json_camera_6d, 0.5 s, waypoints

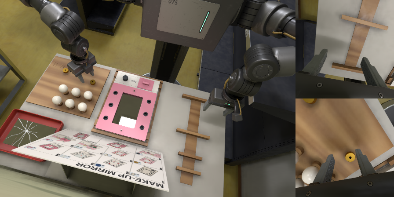R -287 -103 837, -9 47 88, 66 -63 41, 47. L 278 49 730, -10 47 88, -97 -25 3, 74. Base. Camera 767, 10 -47 -88
{"right": {"position": [-0.287, -0.103, 0.837], "rotation": [-0.746, -0.618, 0.248, 0.659, -0.632, 0.407], "gripper": 0.047}, "left": {"position": [0.278, 0.049, 0.730], "rotation": [-0.233, 0.846, -0.479, -0.968, -0.250, 0.029], "gripper": 0.074}, "base": [0.000, 0.000, 0.000]}

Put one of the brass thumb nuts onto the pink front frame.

{"right": {"position": [-0.267, -0.088, 0.852], "rotation": [-0.970, -0.242, 0.016, 0.220, -0.852, 0.476], "gripper": 0.043}, "left": {"position": [0.278, 0.049, 0.730], "rotation": [-0.233, 0.846, -0.479, -0.968, -0.250, 0.029], "gripper": 0.074}, "base": [0.000, 0.000, 0.000]}
